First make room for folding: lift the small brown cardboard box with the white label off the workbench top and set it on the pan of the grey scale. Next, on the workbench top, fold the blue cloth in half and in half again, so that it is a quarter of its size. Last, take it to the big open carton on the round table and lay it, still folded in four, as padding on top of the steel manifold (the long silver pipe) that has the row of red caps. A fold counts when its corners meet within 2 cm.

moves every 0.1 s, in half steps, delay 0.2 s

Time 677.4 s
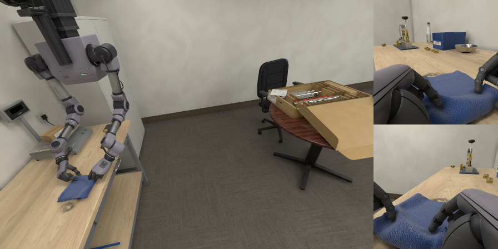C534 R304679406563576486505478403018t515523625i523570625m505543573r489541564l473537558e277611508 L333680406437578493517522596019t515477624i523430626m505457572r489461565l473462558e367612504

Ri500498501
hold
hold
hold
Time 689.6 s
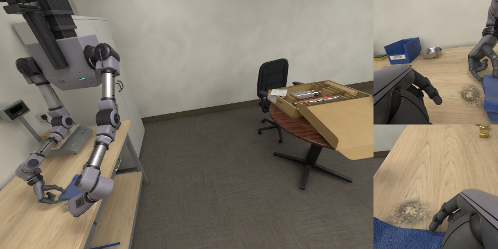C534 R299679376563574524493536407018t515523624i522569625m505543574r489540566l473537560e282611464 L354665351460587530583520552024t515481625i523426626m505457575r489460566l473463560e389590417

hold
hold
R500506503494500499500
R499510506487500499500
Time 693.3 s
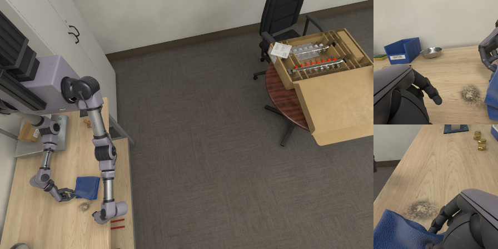C563 R283835298562575523503527404000t515536623i521557624m505545563r488543556l472540551e257775390 L339828271457587526577520560024t515481625i523426626m505457575r489460566l473463560e368753340

R505472525493500499500
R505464534490498499500
R505464534490498499500
R504468535489500497500
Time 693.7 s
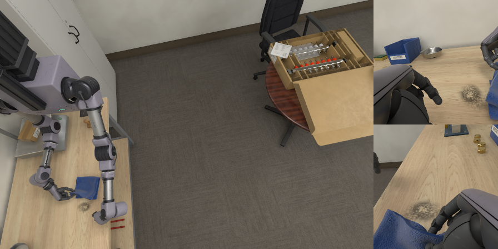C563 R284832300562576521503525403000t515536623i521557624m505545563r488543556l472540551e258775393 L339828271457587526577520560024t515481625i523426626m505457575r489460566l473463560e368753340

R505472538489500497500
R505476541487500498500
R506478543487500498500
R503484546489500497500
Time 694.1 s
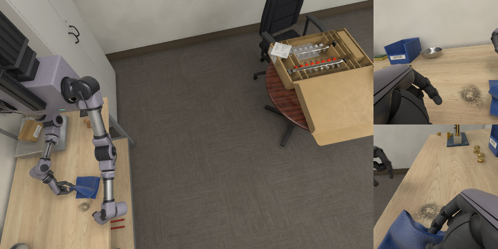C563 R285826307562577515503517402000t515536623i521557624m505545563r488543556l472540551e259774404 L339828271457587526577520560024t515481625i523426626m505457575r489460566l473463560e368753340

R503490546489500497500
R501500547490500499500
R501508543492500498500
R501506530
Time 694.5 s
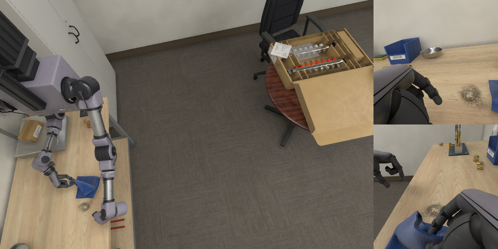C563 R286822316563577509503508400000t515537623i521557624m505545563r488543556l472540551e261771416 L339828271457586526577520560024t515481625i523426626m505457575r489460566l473463560e368753340

hold
R500500500
hold
hold
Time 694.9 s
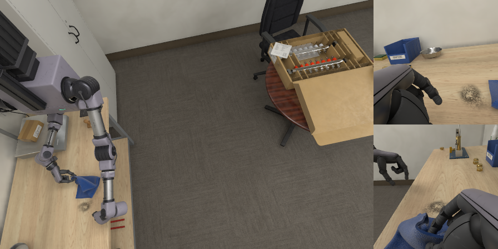C563 R286823322564577506503505400000t515537623i521557624m505545563r488543556l472540551e261768422 L339828271457587526577520560024t515481625i523426626m505457575r489460566l473463560e368753340

hold
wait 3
R511502482504494495500
R523506467508488491500
R526506453509486488500
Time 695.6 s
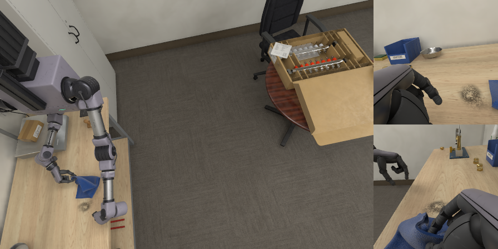C563 R286823322564577506503505400000t515537623i521557624m505545563r488543556l472540551e261768422 L339828271457587526577520560024t515481625i523426626m505457575r489460566l473463560e368753340

R527506457511488487500
R525510458512490489500i500494498
R522512458511492491500
R519518457510494494500
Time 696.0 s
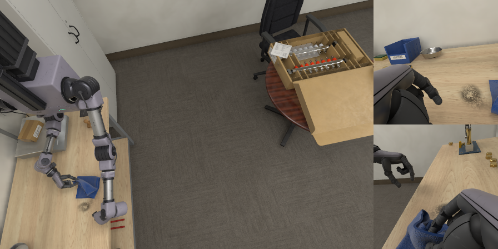C563 R291824315569571516512511401000t515537623i521557624m505545563r488543556l472540551e259772410 L339828271457587526577520560024t515481625i523426626m505457575r489460566l473463560e368753340

R516522459511498496500
R512526461511500499500t501507498
R508528461510500501500
R496530465509500504500
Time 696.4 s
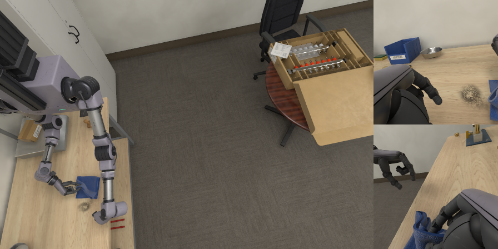C563 R295828306571565525517518403000t515537623i521557624m505545563r488543556l472540551e259775397 L339828271457587526577520560024t515481625i523426626m505457575r489460566l473463560e368753340

R487530468507500505500
R487520482
hold
hold
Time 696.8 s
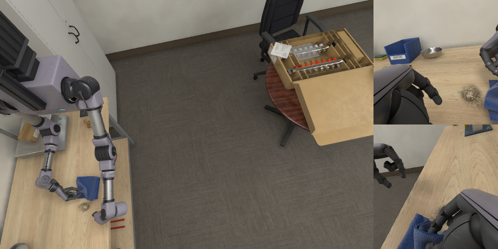C563 R295834299571564529517525405000t515537623i521556624m505545563r488543556l472540551e258775387 L339828271457587526577520560024t515481625i523426626m505457575r489460566l473463560e368753340

hold
hold
R500500500501500502500
R492504498500504504500
R480512493500508509500i499494498
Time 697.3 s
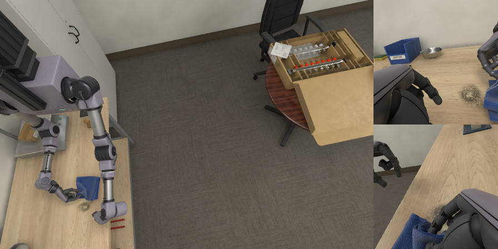C563 R294835298570565529517525405000t515537623i521556624m505545563r488543556l472540551e258775385 L339828271457587526577520560024t515481625i523426626m505457575r489460566l473463560e368753340

R469518490501510513500
R465522487501510513500
R467524486502510515500
R467526486500508516500
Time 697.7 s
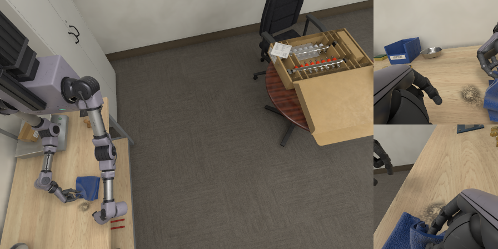C563 R290837297568569527511526404000t515537623i521556624m505545563r488543556l472540551e258775386 L339828271457587526577520560024t515481625i523426626m505457575r489460566l473463560e368753340

R478522489501506513500
R488520495
R497514499
hold
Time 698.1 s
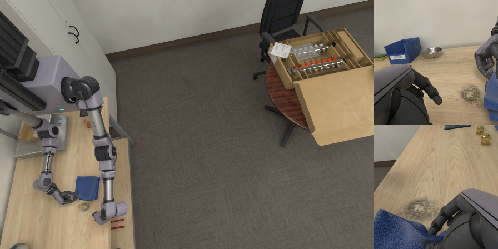C563 R284842294562575523503528404000t514537623i521556624m505545563r488543556l472540551e257775384 L339828271457587526577520560024t515481625i523426626m505457575r489460566l473463560e368753340

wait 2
R498500501t502505499i500496499m500500501r500500501l500500501
R497502499501498502500t501496501i500504501m500499505r500498504l500499504
R498502497t500486502i501514502m500501507r500497507l501497506
R499502494t500483501i501516501m500499509r500499506l500499505
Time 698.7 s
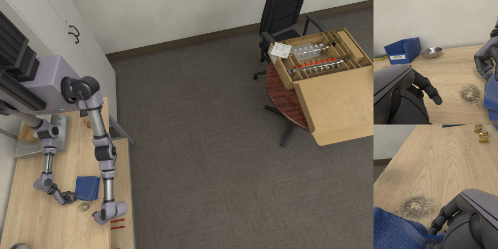C563 R284843294561575523502528404000t515537623i521556624m505545563r488543556l472540551e257775383 L339828271457587526577520560024t515481625i523426626m505457575r489460566l473463560e368753340

R499504494t499483501i501514501m500500507r500499506l500499505
R501504493t500488499i501506500m500499504r500500504
R501502493497500499500t500492499
R501502493495500498500
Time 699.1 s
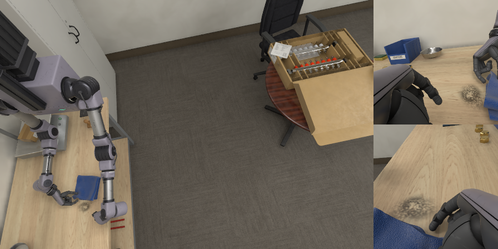C563 R283844293561576524503528404021t515522624i523572625m505544573r489541563l473538557e257775382 L339828271457587526577520560024t515481625i523426626m505457575r489460566l473463560e368753340

R499502494493500499500
R501500493493500499500t499500500
R501500493490500499500t499501501
R500500496492500498500t499503501
